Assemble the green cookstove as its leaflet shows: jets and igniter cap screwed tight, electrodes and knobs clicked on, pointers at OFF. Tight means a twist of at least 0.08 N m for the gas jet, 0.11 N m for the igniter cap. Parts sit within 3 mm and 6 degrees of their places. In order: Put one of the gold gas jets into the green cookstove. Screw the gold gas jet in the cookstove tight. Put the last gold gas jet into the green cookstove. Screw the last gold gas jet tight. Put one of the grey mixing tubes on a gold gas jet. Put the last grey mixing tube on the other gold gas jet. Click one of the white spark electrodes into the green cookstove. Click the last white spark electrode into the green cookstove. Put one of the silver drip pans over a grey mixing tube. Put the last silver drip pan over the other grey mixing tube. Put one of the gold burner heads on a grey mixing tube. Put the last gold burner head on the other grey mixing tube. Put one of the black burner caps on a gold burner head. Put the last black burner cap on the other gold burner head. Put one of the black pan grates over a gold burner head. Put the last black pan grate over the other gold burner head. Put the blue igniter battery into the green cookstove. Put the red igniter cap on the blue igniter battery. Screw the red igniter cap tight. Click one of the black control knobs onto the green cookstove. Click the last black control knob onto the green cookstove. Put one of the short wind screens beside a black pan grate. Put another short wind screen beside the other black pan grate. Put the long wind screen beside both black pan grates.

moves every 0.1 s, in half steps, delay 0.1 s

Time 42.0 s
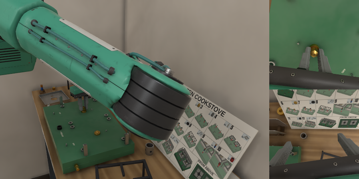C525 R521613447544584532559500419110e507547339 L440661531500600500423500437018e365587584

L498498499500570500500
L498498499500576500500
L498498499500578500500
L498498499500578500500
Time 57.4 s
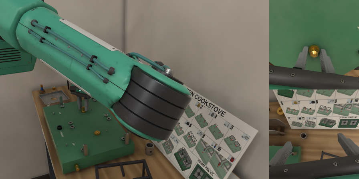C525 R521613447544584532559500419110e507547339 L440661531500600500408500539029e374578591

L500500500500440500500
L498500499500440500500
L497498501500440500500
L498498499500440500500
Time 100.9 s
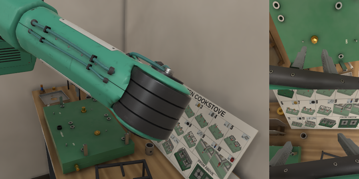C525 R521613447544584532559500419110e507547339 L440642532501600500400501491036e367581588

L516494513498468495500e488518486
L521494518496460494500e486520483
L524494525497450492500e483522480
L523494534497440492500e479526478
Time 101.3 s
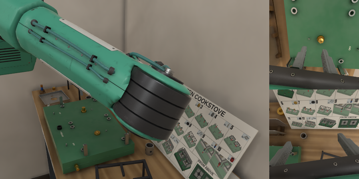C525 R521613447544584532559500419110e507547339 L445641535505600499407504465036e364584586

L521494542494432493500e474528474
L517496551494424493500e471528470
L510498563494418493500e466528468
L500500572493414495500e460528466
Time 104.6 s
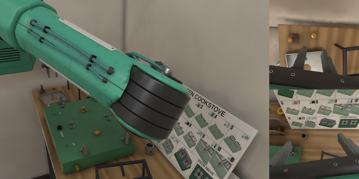C525 R521613447544584532559500419110e507547339 L377654618493597523595499530034e310594545

L491540511510528502500
L492536508510526502500
L491530507508520501500
L494524504506516501500
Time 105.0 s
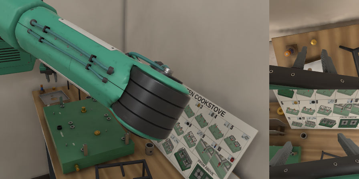C525 R521613448544584532559500419110e507547339 L375664621497595531600500510034e308592544

L498516504504512500500
hold
L498500499
hold
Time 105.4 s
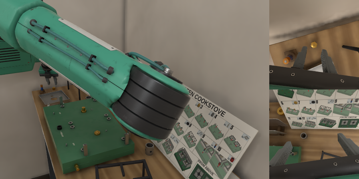C525 R521613448544584532559500419110e507547339 L374668622500594534600500501034e307592544

hold
L497506501
L498514504
L499524508
L500528511
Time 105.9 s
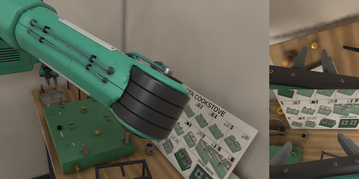C525 R521613447544584532559500419110e507547339 L374669623500594534600500501034e308592544

L500530511
L499530508
L498522506
L498512506
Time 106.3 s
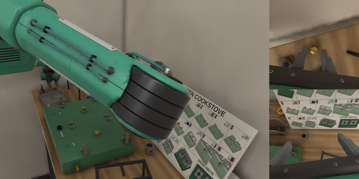C525 R521613448544584532559500419110e507547339 L374676625500594534600500501034e311595545

L499504502
hold
hold
hold
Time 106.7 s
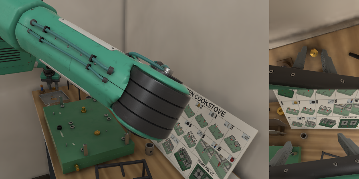C525 R521613448544584532559500419110e507547339 L374678626500594534600500501034e312596545

L498498499500500500466
hold
hold
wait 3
L500478496e490488504
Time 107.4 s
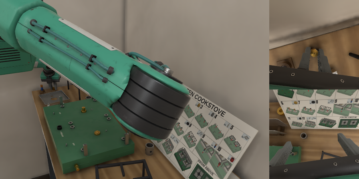C525 R521613448544584532559500419110e507547339 L374678626500594534600500501018e312596545

L499458491
L499440487
L503430477500502500500
L516432461500506500500
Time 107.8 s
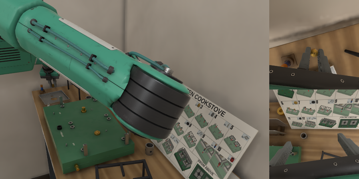C525 R521613448544584532559500419110e507547339 L374670624500594534600500501018e308592545

L529440447500512500500
L539450438500516500500
L544462432500516500500e489492495
L543466429500516500500
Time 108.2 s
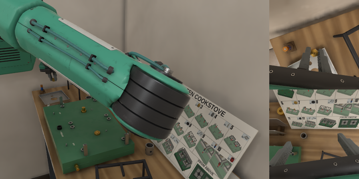C525 R521613447544584532559500419110e507547339 L380657614502594534600500493018e303589543

L541466428500516500500
L543466429500516500500
L546468428500516500500
L547474426498518499500
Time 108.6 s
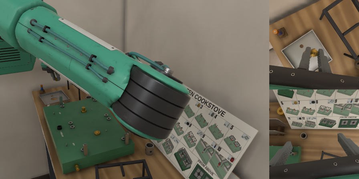C525 R521613447544584532559500419110e507547340 L390650598506594534598501481018e302588541

L549478425498518499500e511510505
L547484425500518500500e515512506
L548488423500520500500
L547494420498520499500
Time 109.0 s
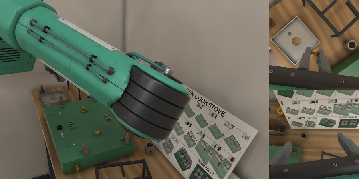C525 R521613447544584532559500419110e507547340 L401645582511594533595501468018e305591541

L546500422498518499500
L546502424500518500500
L542502427500518500500
L545498426499520497500
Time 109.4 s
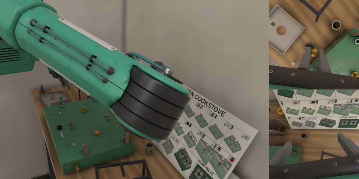C525 R521613447544584532559500419110e507547339 L412645565515594531589501454018e311597539

L547496426498520499500e537530494
L547496425500518500500e544532493
L548498423500518500500e548534485
L548498423500520500500e550536480
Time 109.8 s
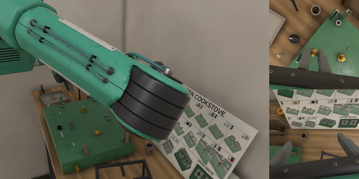C525 R521613447544584532559500419110e507547339 L422644548520594528581501442018e319604537

L550496423498520499500e553536477
L548498423498520499500e556534476
L546500424500518500500e553530477
L546500424500518500500
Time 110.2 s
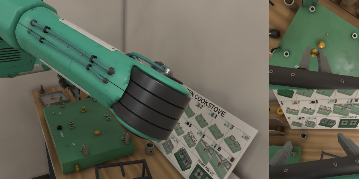C525 R521613447544584532559500419110e507547339 L434644531524594525572500430018e330611532

L546498422498520499500
L546498424498520499500
L547500425498518499500
L546508424500516500500
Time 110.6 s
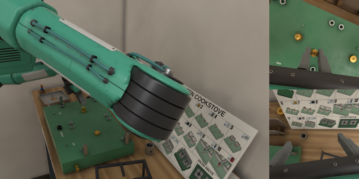C525 R521613447544584532559500419110e507547339 L444644514527594521561500421018e343617526

L541516424500514500500
L542520427498510499500e549514467
L543524429499508497500
L538526440501508498500
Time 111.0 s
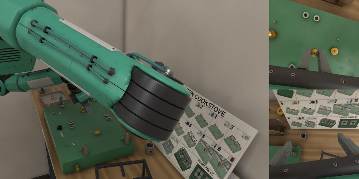C525 R521613447544584532559500419110e507547339 L455647497529594518552501415018e354621517

L533524449500506500500
L523518462498504499500
L514512473498504499500
L505504487
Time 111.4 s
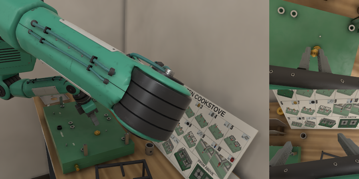C525 R521613447544584532559500419110e507547340 L463653486530594517548501413018e362622511

hold
hold
hold
hold
hold
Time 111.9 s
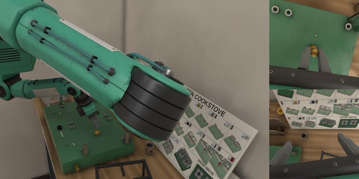C525 R521613447544584532559500419110e507547340 L464653484530594517547500412018e363622510

L497500503
hold
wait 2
L497508501
L497516501
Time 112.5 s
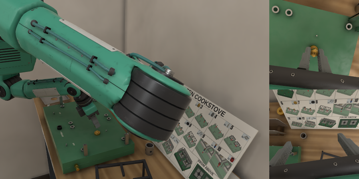C525 R521613447544584532559500419110e507547340 L464654484530594517547500412018e363622510

L497520501
L499518502
L499510502
L498502499
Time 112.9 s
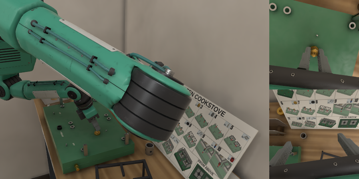C525 R521613447544584532559500419110e507547339 L464658484530594517548500412018e362622510

hold
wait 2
L497500501
L497502501
L499504502
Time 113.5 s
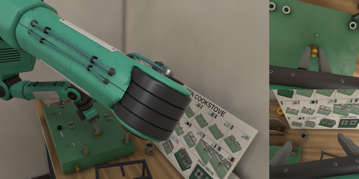C525 R521613447544584532559500419110e507547339 L464659484530594517547500412018e362622510

L500504500
L498504499
hold
L497498501
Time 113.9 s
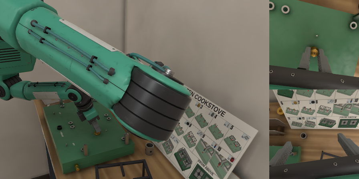C525 R521613447544584532559500419110e507547340 L464659484530594517548500412018e362622510

hold
hold
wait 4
L497502501
L497504501
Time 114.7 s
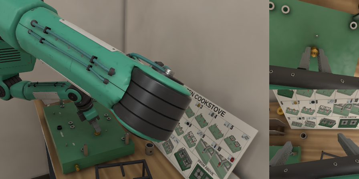C525 R521613447544584532559500419110e507547340 L464659484530594517547500412018e362622510

L497506501
L497504501
L499502502
L499504502
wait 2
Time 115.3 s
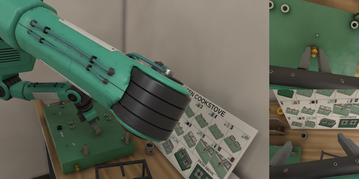C525 R521613447544584532559500419110e507547340 L464660484530594517547500412018e362622510

hold
L500504500
L497504501
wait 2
L498506504
L498504504
hold
L501504503
hold
L502506501
hold
